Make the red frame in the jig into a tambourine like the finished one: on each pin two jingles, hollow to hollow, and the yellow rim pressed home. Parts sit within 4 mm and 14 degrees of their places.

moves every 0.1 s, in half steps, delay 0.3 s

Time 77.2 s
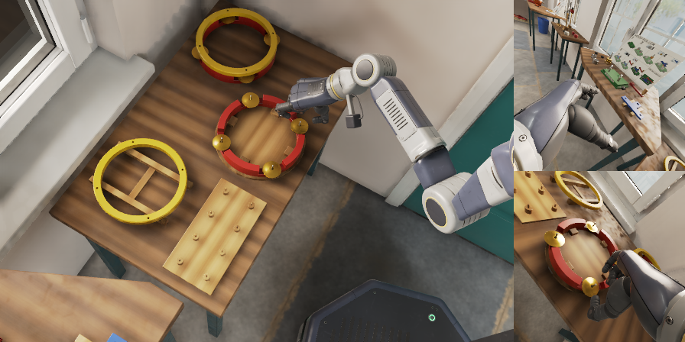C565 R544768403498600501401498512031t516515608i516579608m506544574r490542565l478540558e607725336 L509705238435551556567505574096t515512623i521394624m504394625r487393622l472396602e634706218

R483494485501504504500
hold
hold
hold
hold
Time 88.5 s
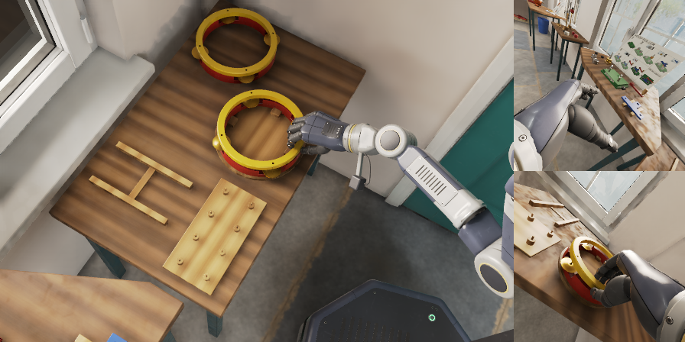C565 R542768385469593518414464535013t515533624i521561626m504560626r487563622l472557609e626722307 L509705238435551556567505574096t515512623i521394624m504394625r487393622l472396602e634706218

hold
hold
hold
R500500500t500505499i500497499m500498499r501500500
Rt500501500i500499500m500499500r500499500
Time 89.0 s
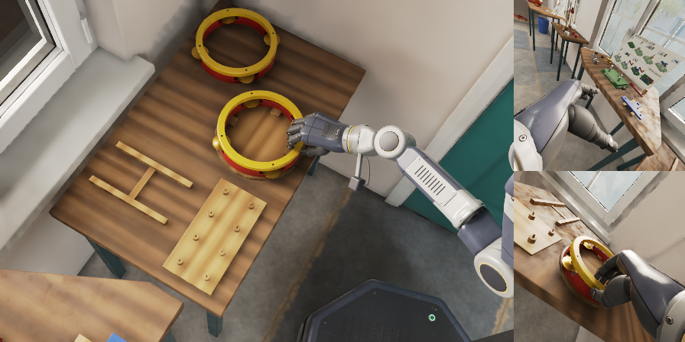C565 R542769385469593518413464535013t516532624i521561625m504559625r487562621l472557609e626722307 L509705238435551556567505574096t515512623i521394624m504394625r487393622l472396602e634706218

Rt500498500i500501500m500501500r500502500l500502500
Rt500497500i500503500m500503500r499503500l500503500
Rt500496500i500504500m500504500r500505500l500505500
Rt500494500i500507500m500508500r500506500l501508500
Rt500496500i500505500l501510500
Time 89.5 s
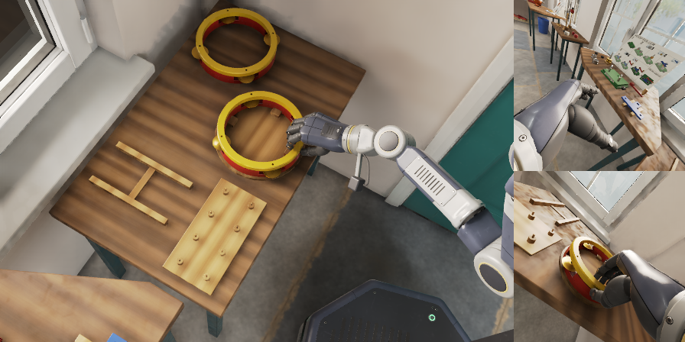C565 R542769385469593518413464535016t515530624i521562626m504561626r487563621l472558609e626722307 L509705238435550556567505574096t515512623i521394624m504394625r487393622l472396602e634706218

Rl500509500
hold
hold
R500488500t500493500i500507500m500507500r500507500l500508500
R500472503t500484500i500516500m500516500r500514500l500516500
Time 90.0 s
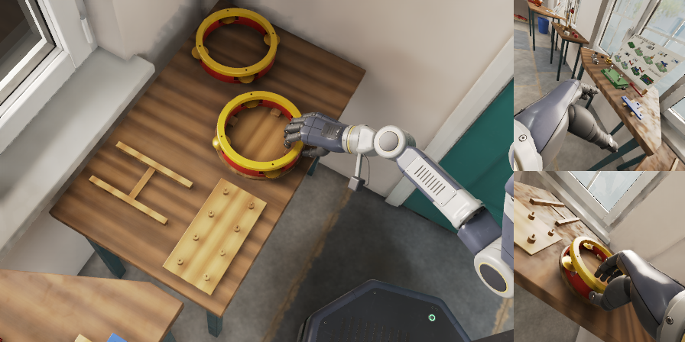C565 R542770385468593518414464535029t515525624i521569626m504569626r487570621l472570609e626722307 L509705238435551556567505574096t515512623i521394624m504394625r487393622l472396602e634706218

R482468522498502494500t500477500i500522500m500520500r500520501l500520498
R452480555490506485500t500475500i500524500m500523500r500523501l500520495
R435492576483508475500t500478498i500518499m500522499r500523500l500516493
R435500576480512470500i500510498m500515499l500510495
R445500565482512471500i500505498
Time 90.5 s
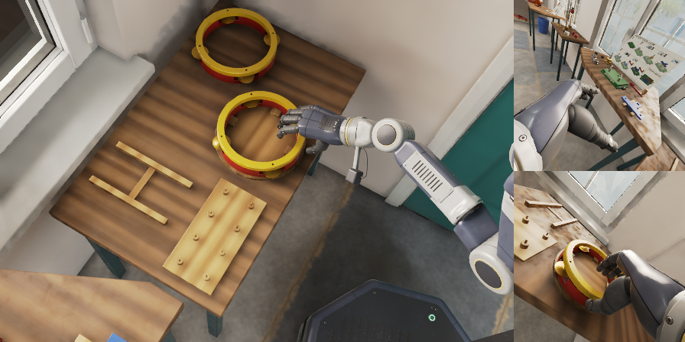C565 R539765388472594517413467536069t515505625i521589626m504588626r487588622l472591608e624722309 L509704238435550556567505574096t515512623i521394624m504394625r487393622l472396602e634706218

R457498545484512474500
R478500523489508480500t499503501i500502500
hold
hold
R502498499
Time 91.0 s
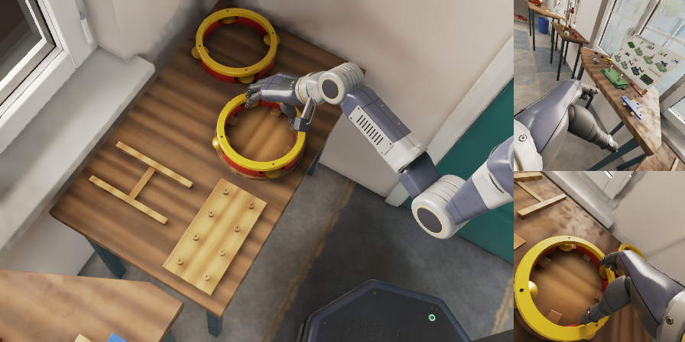C565 R526765405498600501413498549096t515487623i521605624m504606625r487607622l472602604e602724334 L509705238435551556567505574096t515512623i521394624m504394625r487393622l472396602e634706218

R500500500500500500500
hold
R502498499
Rt500499500i500502499
Rt500494497i500508496m500504498r500502499l500503498
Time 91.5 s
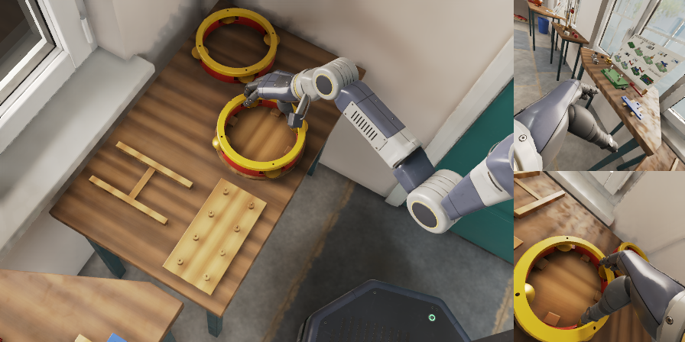C565 R526765405500600500413500549096t515488623i521606624m504606625r487607622l472602603e600724336 L509705238435551556567505574096t515512623i521394624m504394625r487393622l472396602e634706218

Rt500485492i500515492m500513493r500509495l499506496
Rt501481487i500521486m500519487r501512492l499511493
Rt499484487i500519485m500518486r500519485l497518485
Rt500491491l497518483
Rt497496496r500510492
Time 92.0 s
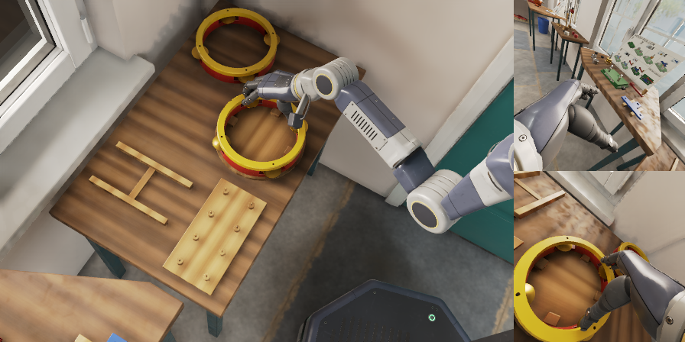C565 R526765405500600500413500549096t515476617i521614620m504616620r487613619l472604602e600724336 L509705238435551556567505574096t515512623i521394624m504394625r487393622l472396602e634706218

Rt501498498
hold
R502506499l499504496
R502518499
R502524499
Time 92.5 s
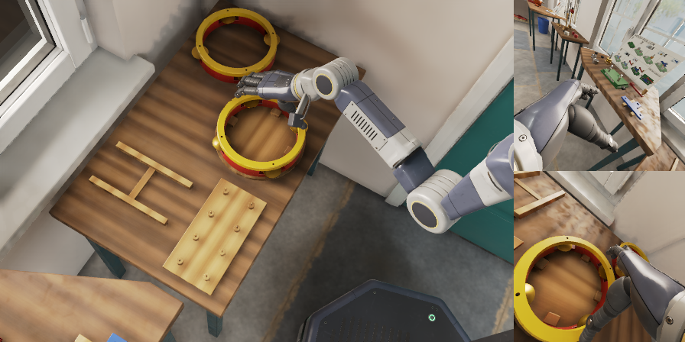C565 R526765405500600500413500549096t514464606i521630607m504630608r487630605l470622587e600724336 L509705238435551556567505574096t515512623i521394624m504394625r487393622l472396602e634706218

R502520499
R502518499
R502520499
R502524499
R503532497t499501501m500500501
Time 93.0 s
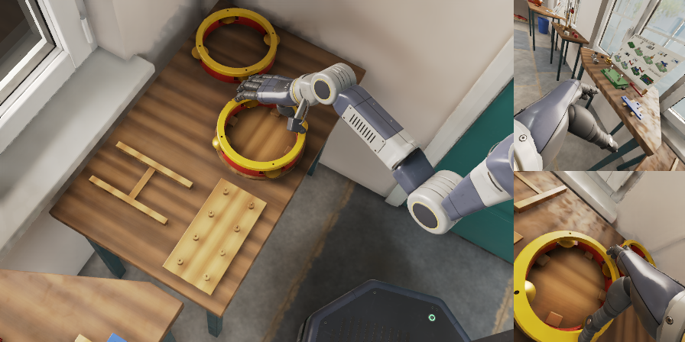C565 R526770405500600500413500549096t516463606i521630607m504630608r488631605l469625583e600724336 L509705238435551556567505574096t515512623i521394624m504394625r487393622l472396602e634706218

R503538497
R503544497
R503544497t499502503
Rm499500503
Rt499503503
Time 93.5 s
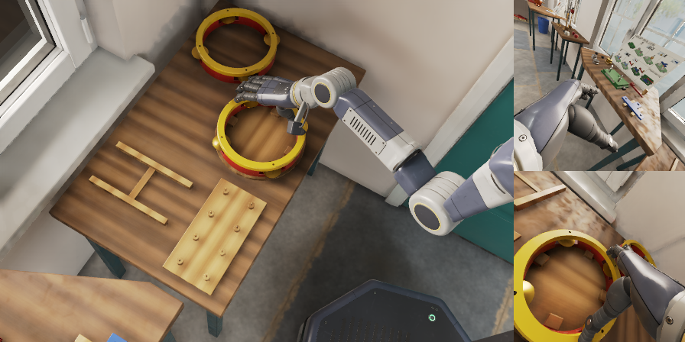C565 R526772405498600502413498549096t516462604i521630607m505631606r488631605l469625583e600724336 L509704237434550557567505574096t515512623i521394624m504394625r487393622l472396602e634706218

Rt498503504m498499504
R505538496
R505524496t498504504
R505506496m499496504
R503492497t498504504
R502478499t498504504m500495504
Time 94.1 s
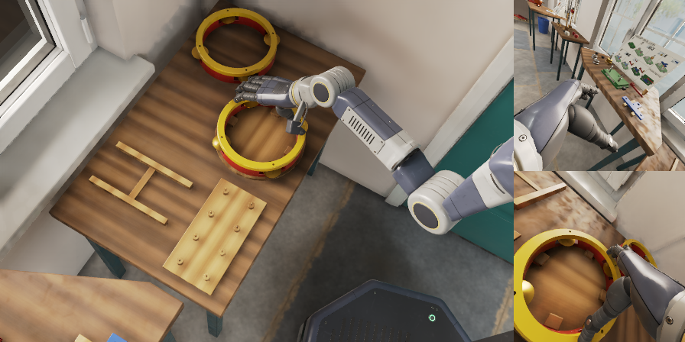C565 R526772405500600501413499549096t516462605i521631606m504633607r488631605l469625583e600724337 L509705237434550556567505574096t515512623i521394624m504394625r487393622l472396602e634706218

R502464499m500495502
R502464499t500499499m501499499
R502480499t501497497m501502497
R502494499
hold
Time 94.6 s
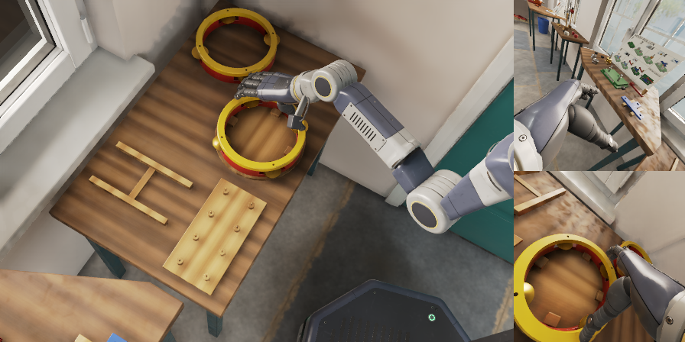C565 R526766405500600500413500549096t514467609i521630607m503628611r488631605l469625583e600724336 L509704238435551556567505574096t515512623i521394624m504394625r487393622l472396602e634706218

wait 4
R503500497
hold
hold
hold
R500492500
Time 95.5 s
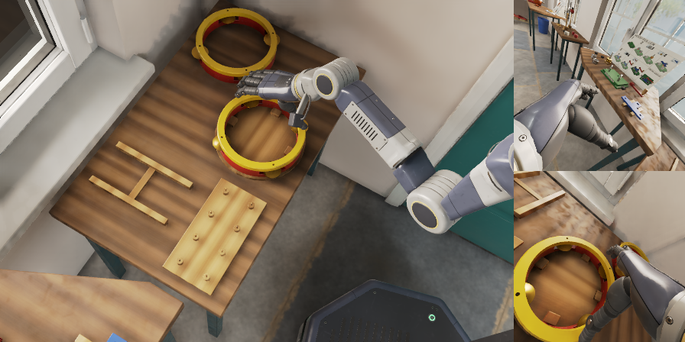C565 R526765405500600500413500549096t515464606i521630607m504630608r488631605l469625583e600724336 L509705238435551556567505574096t515512623i521394624m504394625r487393622l472396602e634706218

R500486500501500502500
R502478499504500507500
R505470496507500512500
R506462498510500518500
R506456498512500524500
R506450495516500529500
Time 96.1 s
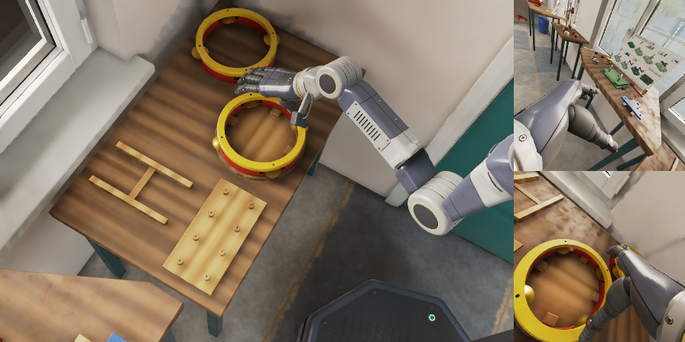C565 R526762405496600502413496549096t515464606i521630607m504630608r488631605l469625583e601724336 L509705238435551556567505574096t515512623i521394624m504394625r487393622l472396602e634706218

R508446494517500530500
R511446494518500532500
R511448491518500535500
R512452490518500535500
R514456489518500535500
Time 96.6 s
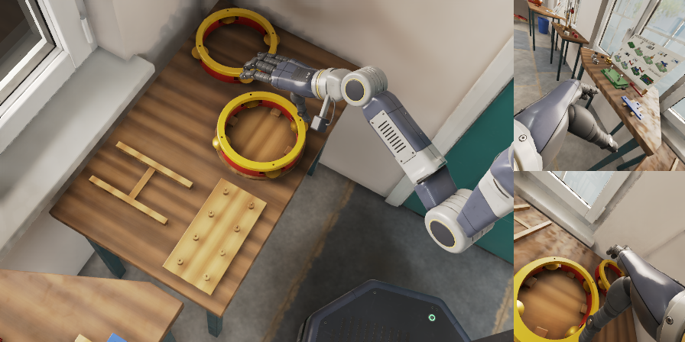C565 R527749405472595516417468546096t515464606i521630607m504630608r488631605l469625583e608725328 L509705238435551556567505574096t515512623i521394624m504394625r487393622l472396602e634706218

R514462489518500532500
R514470489518500532500
R512476490517500530500
R509484492516500529500
R506490495514500527500
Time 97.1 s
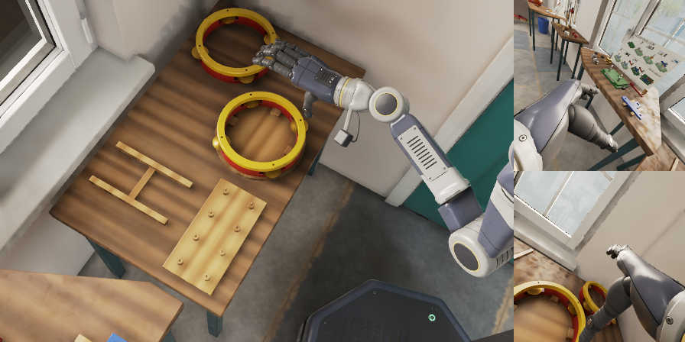C565 R529736402445578531432437538096t515464606i521630607m504630608r488631605l469625583e617725317 L509705238435551556567505574096t515512623i521394624m504394625r487393622l472396602e634706218

R506494498511500522500
R503496497506500513500
hold
R500498500501500502500
R500498500
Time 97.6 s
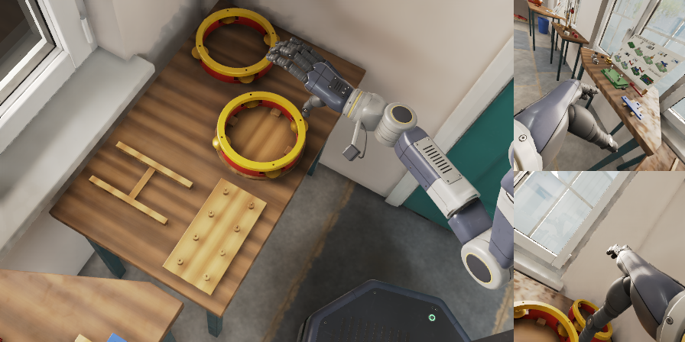C565 R530732401429558540449419529096t515464606i521630607m504630608r488631605l469625583e622723311 L509705238435551556567505574096t515512623i521394624m504394625r487393622l472396602e634706218

hold
R502500499
hold
hold
hold
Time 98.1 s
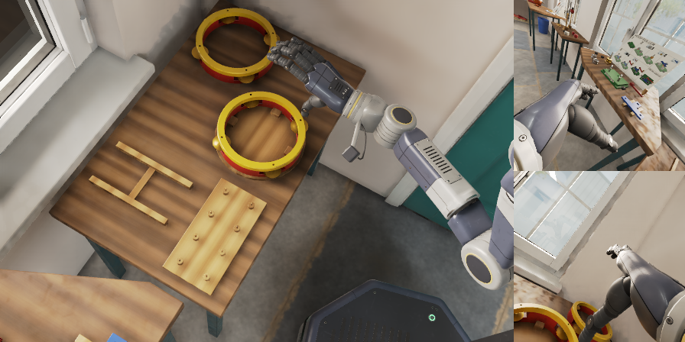C565 R530732401429557541450418529096t515464606i521630607m504630608r488631605l469625583e622723311 L509705238435551556567505574096t515512623i521394624m504394625r487393622l472396602e634706218

hold
hold
hold
hold
hold
